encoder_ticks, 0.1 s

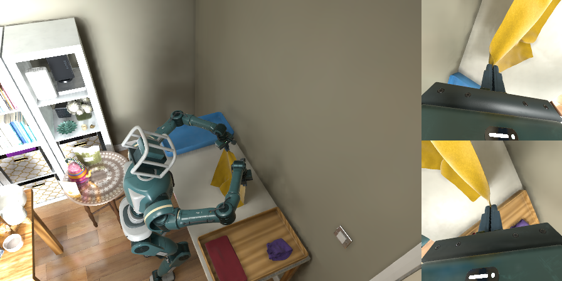R joints 109 26 -103 85 -87 78 -13, 566 -108 1012, 30 0 -95, 90 -32 28, 2. L joints 100 35 -88 87 -96 88 -21, 570 168 1026, 30 1 -95, -91 -30 -29, 2. Torso joints 354. Base. Camera -37 -936 2451, 27 62 -73, 93 -36 4
3293,2345,872,3015,1059,2932,1903,2,3191,2445,1046,3032,958,3049,1808,2,354,0,0,2048

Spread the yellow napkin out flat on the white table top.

3317,2355,882,3019,1054,2939,1850,0,3211,2451,1054,3038,953,3055,1764,1,354,0,0,2048
